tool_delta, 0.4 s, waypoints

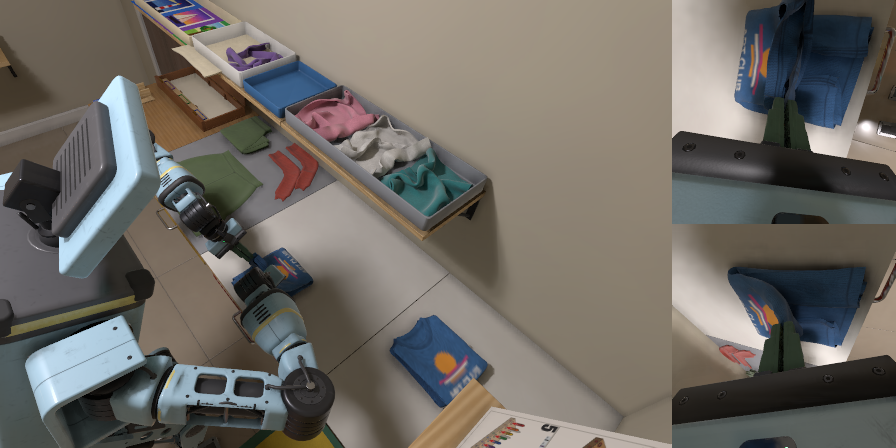R -153 962 601, 7 84 54, -66 45 -60, 2. L -239 963 704, 55 84 -3, -69 43 -58, 3. Base. Camera 1831, 3 75 66, 100 -3 0

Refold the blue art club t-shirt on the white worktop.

R501521506504500492499 L499523504504500502498 B499500500
